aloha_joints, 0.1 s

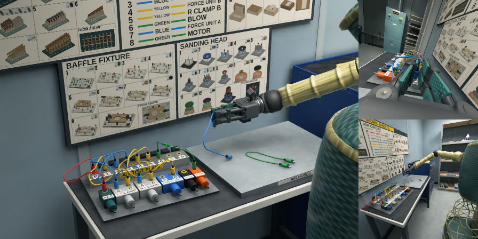R joints 107 56 49 92 30 -49 57, 821 -230 190, 24 97 -5, 97 -24 0, 12. Torso joints 534. Base. Camera -415 922 931, 72 -57 -41, -63 -78 -2
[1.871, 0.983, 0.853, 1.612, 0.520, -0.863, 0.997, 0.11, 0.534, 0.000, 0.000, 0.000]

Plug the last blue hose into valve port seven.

[1.799, 0.912, 0.891, 1.579, 0.573, -0.829, 0.938, 0.00, 0.534, 0.000, 0.000, 0.000]
